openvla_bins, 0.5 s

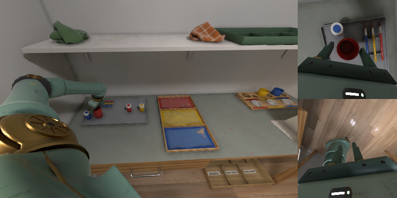R 408 397 281, 4 75 66, 75 41 -51, 30. L -374 69 783, -40 62 68, 33 -59 74, 80. Base. Head 41 39. Camera 628, 0 -78 -63

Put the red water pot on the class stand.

128 128 128 128 128 128 69 128 133 132 128 128 128 186 128 128 128 128 128
